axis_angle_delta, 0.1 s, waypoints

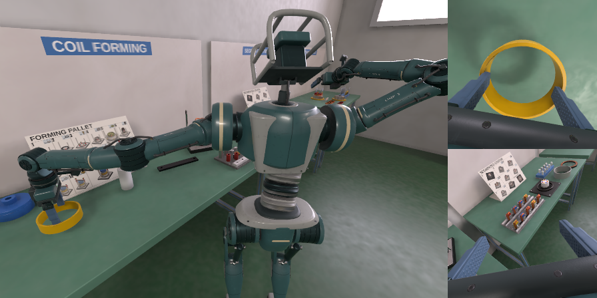R 402 -320 445, 89 0 -47, 1 -100 0, 110. L -118 781 79, 1 0 -100, -88 -47 -1, 96. Base. Camera -680 226 599, 90 -3 -43, -2 -100 2

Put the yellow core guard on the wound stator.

right position: 0.0 -0.1 -0.1; rotation: -0.84 0.48 0.25 0.9
left position: 0.7 -0.5 8.4; rotation: -0.28 -0.70 0.66 0.5; gripper: 11.0
base: 0.0 0.0 0.0
